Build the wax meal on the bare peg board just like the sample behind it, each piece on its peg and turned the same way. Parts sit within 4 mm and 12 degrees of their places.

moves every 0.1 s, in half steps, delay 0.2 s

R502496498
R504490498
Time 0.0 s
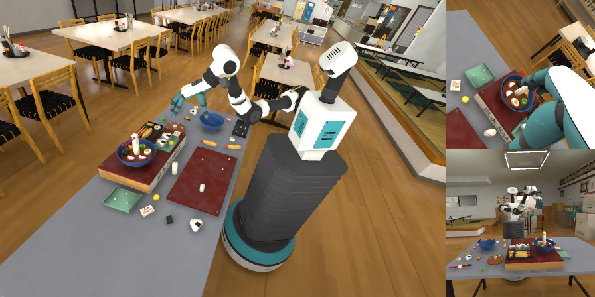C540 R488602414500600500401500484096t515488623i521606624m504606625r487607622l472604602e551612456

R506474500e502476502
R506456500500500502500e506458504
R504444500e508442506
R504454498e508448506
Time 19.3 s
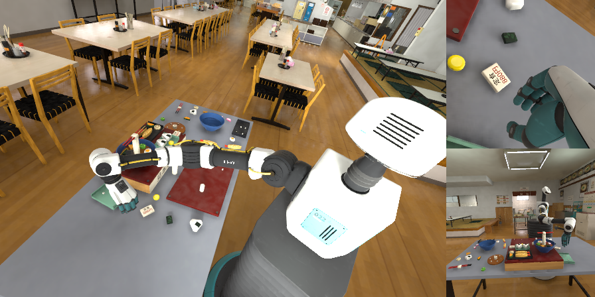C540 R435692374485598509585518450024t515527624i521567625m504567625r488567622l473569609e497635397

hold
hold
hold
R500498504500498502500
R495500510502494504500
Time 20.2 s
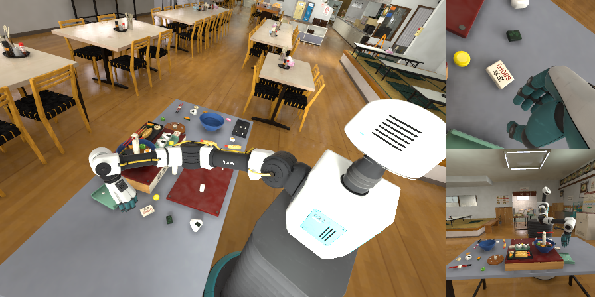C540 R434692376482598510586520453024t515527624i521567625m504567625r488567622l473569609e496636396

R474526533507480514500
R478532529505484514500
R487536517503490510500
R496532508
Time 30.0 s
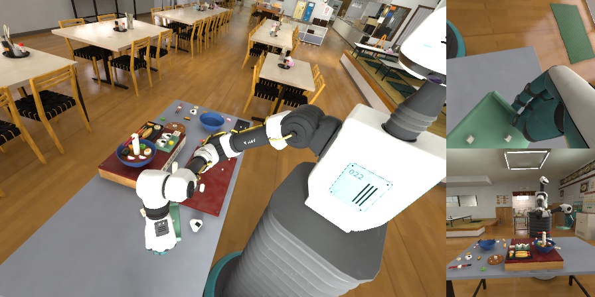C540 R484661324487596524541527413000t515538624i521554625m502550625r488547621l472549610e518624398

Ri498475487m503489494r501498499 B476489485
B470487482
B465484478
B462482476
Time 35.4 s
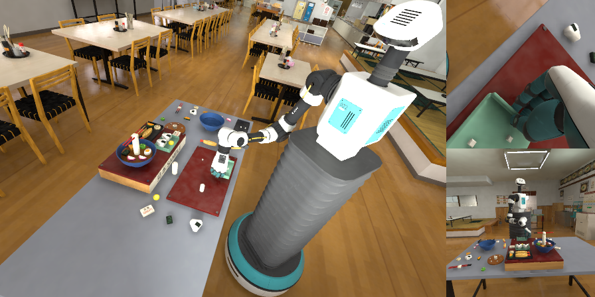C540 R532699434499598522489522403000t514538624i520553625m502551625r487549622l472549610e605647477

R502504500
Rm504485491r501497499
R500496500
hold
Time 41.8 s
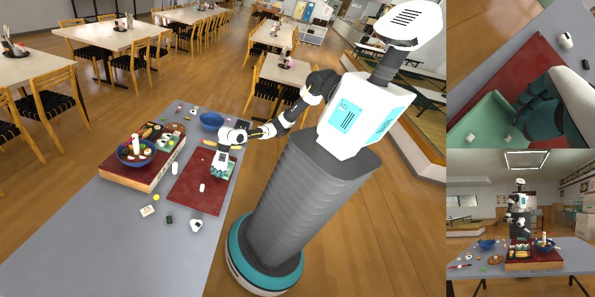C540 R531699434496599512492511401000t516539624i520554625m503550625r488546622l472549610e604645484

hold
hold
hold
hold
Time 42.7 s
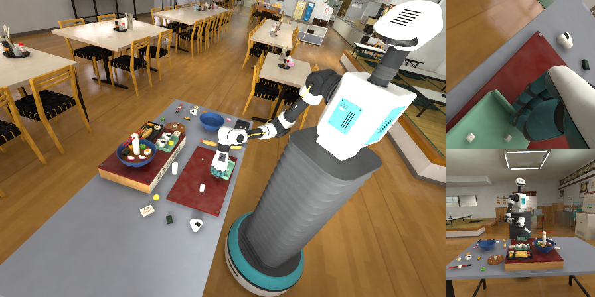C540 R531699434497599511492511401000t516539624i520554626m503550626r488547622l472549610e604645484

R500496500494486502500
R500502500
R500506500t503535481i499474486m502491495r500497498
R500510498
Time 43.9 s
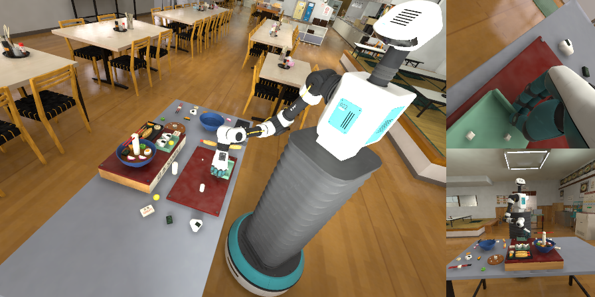C540 R531699435495600508499508400000t516539623i520554626m506551626r487546621l472549610e603643487

R500490498
R502488498498498500500
R504488500496496502500
R504490502496494502500
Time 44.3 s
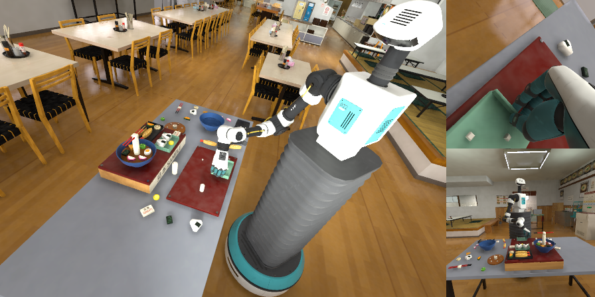C540 R531698435495600507499507400000t516539623i520554626m503550625r488547621l472549610e603643488

hold
hold
hold
hold
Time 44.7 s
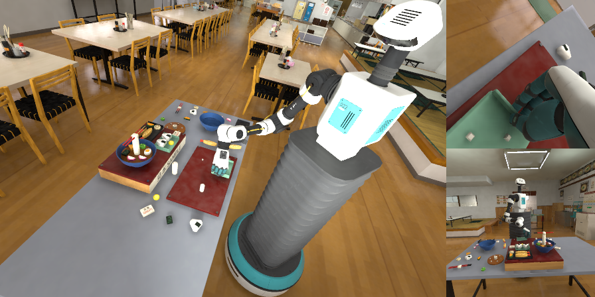C540 R532697435494600505501505400000t516539623i520554626m503550625r488547621l472549610e603642490

R500496498502500500500
R500498498506502498500
R498502498510504497500
R498506496
R500508498
R502510498
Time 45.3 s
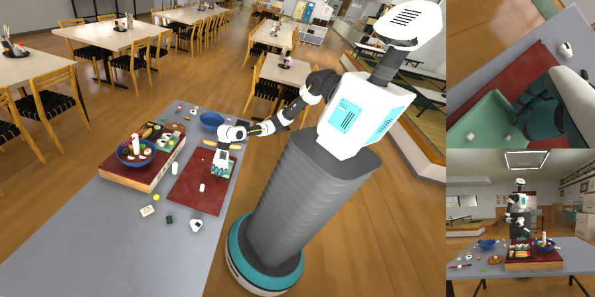C540 R531697435496599509500509400000t516539623i520554626m503550625r488547621l472549610e602643487

R500508500t500534482i499473485r500498499
R500508498
R500506498
R500496498
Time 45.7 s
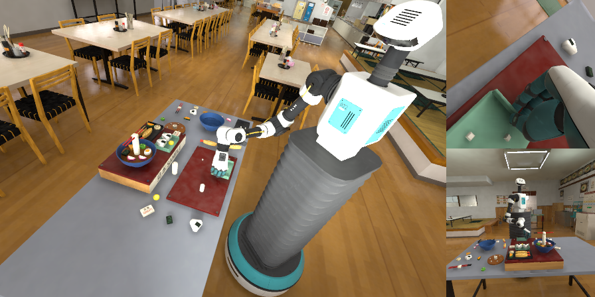C540 R532700435496599510500510400000t516539624i520554626m503550625r488547621l472549610e603644486

hold
hold
hold
hold
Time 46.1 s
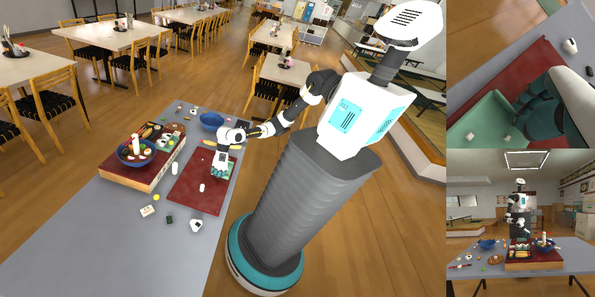C540 R532700435496599510500510400000t516539624i520554625m503550625r488546621l472549610e603644486

hold
Rt500533483i499475487r500499500
Rt499517494i500487495m501496498r500499500
R500496498t500499500i500501500m500501500r500501500
R500492500t500498500i500502500m500502500r500503500l500503500
R502486502t500496500i499504500m499504500r500503499l500505500
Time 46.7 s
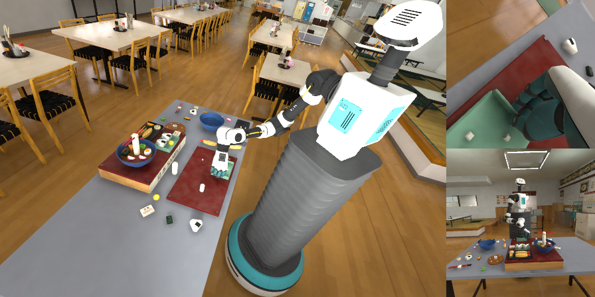C540 R531700435496599510500510400000t516538624i521554626m503550625r487546621l472549610e603644486

R502474504t499490499i499511499m499515499r500515501l500516501
R504464506t499489500i500512499m500513500r500517500l500514500
R504472504t499494500i501507499m501510500r500515501l500509500
Rt499499501l501505499
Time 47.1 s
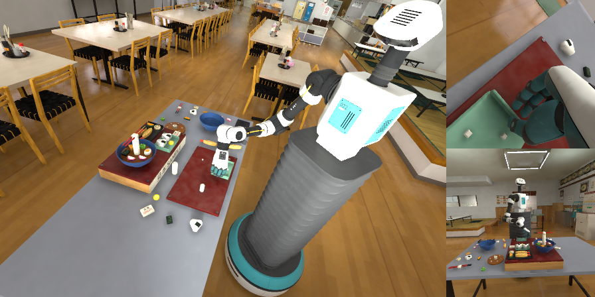C540 R531696436496599510500510400019t516529624i520564625m502562625r487559621l472562610e602643489

Ri501498500l500504499
R500498498
hold
R500490502500498500500
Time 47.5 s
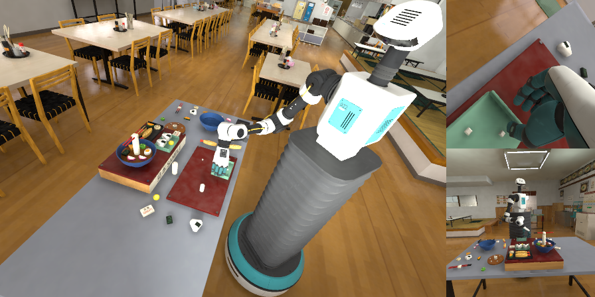C540 R532694437496599510500510400023t515528625i521566625m503566625r487566622l472567609e602642490

R500480506500492500500
R497468522502486500500
R492464542506482500500
R484464567508482500500
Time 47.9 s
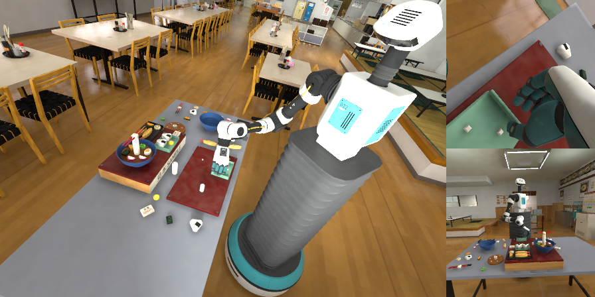C540 R532692438496599510503510401022t515528625i521565625m503566625r487566622l472568609e601641491

R479470589510482501500
R474476605512484501500t500497499i500503500m501503500r500503500l501503500
R472482611514486501500
R472486609514490501500t500498500l500502500
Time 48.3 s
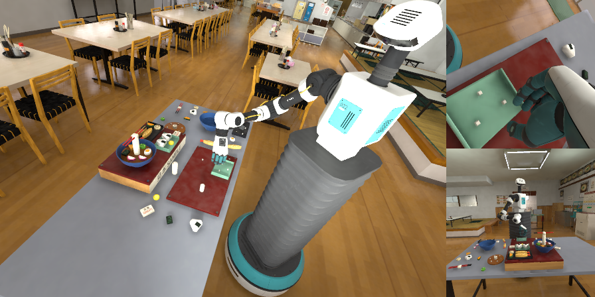C540 R528686452493599515516516402022t515528625i521565625m503566625r487566622l472568609e594631505

R472490609514494501500
R472494609514500501500
R470494609514504501500
R470496609514510501500
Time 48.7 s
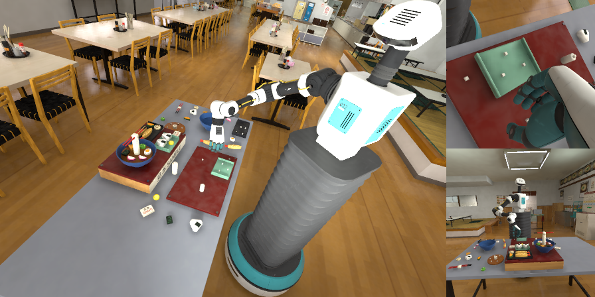C540 R522684478492597525521526406028t515526624i521568625m504568625r487569622l472571609e586609522

R470498609514516501500
R470500609514522501500
R470500609514528501500
R470500605514530501500
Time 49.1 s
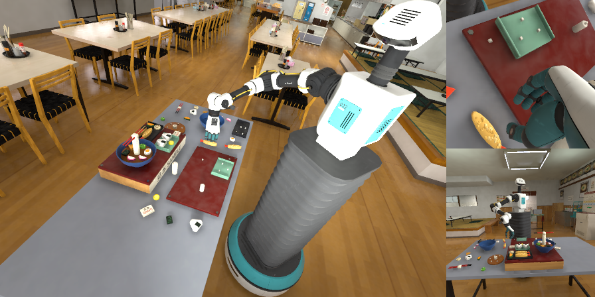C540 R516684501495594534511535407027t515526625i521568625m504568625r487569622l472571609e582597527

R473500595512532499500
R478500581510532499500
R483500565508532498500
R485500549508528498500
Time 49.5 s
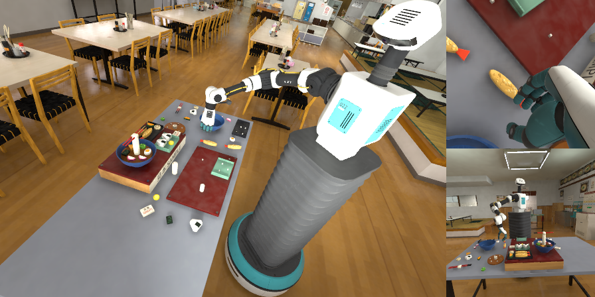C540 R511684519503591541494541409027t515526625i521568625m504568625r487569622l472571609e581597526

R490500534506522498500
R495498520504514500500
hold
hold
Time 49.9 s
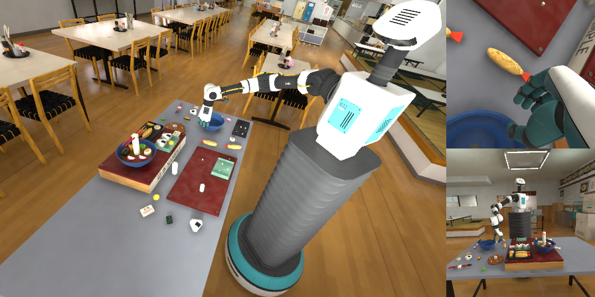C540 R508685529512589543478545413027t515526625i521568625m504568625r487569622l472571609e579602523

hold
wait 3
R504494496
hold
hold
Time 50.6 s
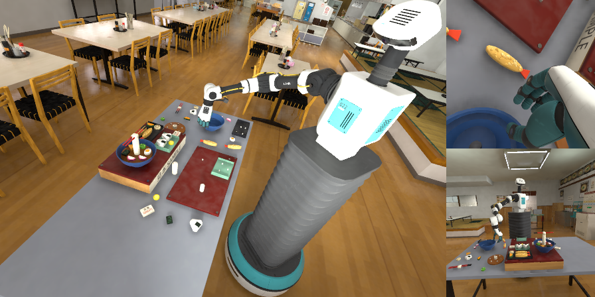C540 R508685529511589544477545414027t515526625i521568625m504568625r487569622l472571609e579601523

hold
R502504502
R502516506
R503530510
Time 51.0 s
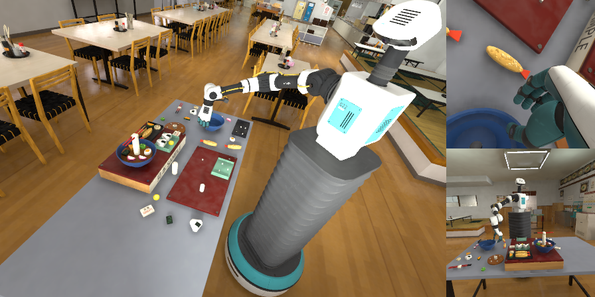C540 R508685529511589544477545414027t515526625i521568625m504568625r487569622l472571609e579601524

R503538514
R505536514
R505530512
R504518508502500500500
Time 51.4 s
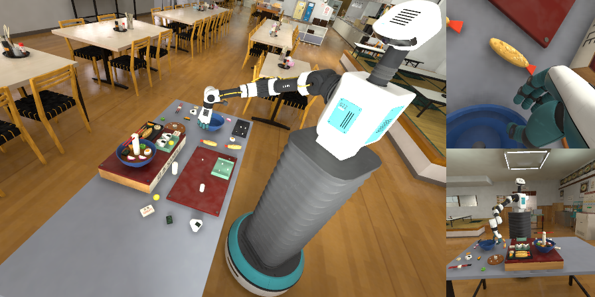C540 R508692532512589543477545414027t515526625i521568625m504568625r487569622l472571609e579607519

R504510504
R504502500
R504498498
hold
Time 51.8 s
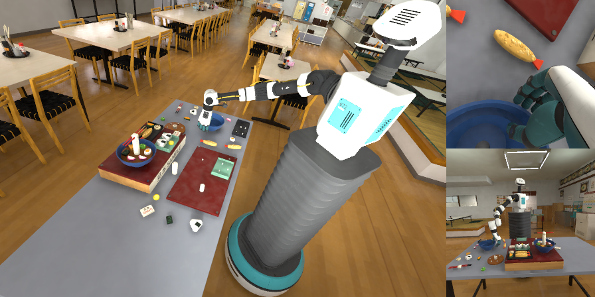C540 R509696534512589544477546414027t515526625i521568625m504568625r487569622l472571609e577611515

Rt500506500i500497501m500496501r500494500l500495500
hold
Rt500506500i500496500m500495500r500494500l500495500
Rt500505500i500494500m500494500r500494500l500495500
Rt500505500i500494500m500494500r500494500l500495500
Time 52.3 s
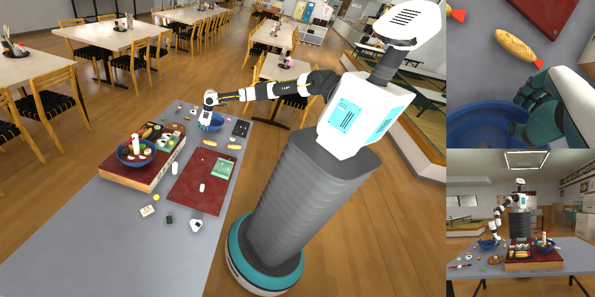C540 R509696534512589544477546414020t515530625i521566626m504565626r487564622l472566609e577612515

Rt500505500i500495500m500494500r500494500l501495500
Rt500505500i500493500m500494500r500494500l501495500
Rt500505500i500494500m500494500r500494500l500495500
Rt500505500i500494500m500494500r500495500l500496500
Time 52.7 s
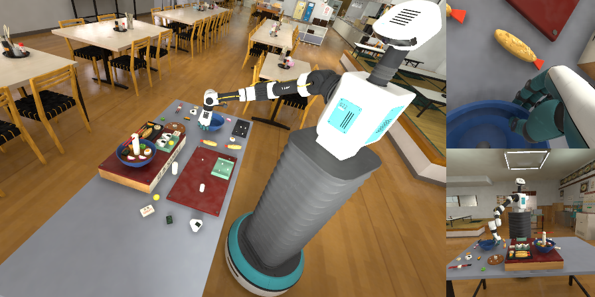C540 R509696534512589544477546414009t515535625i521560626m504559626r487558622l472561609e577612515

Ri499497499m500497499r500496500l500494500
Rt501511496i499493497m500497498r500496500l500494500
Rt503526487i498486493m500494495
Rt506538477i498478489m500490494
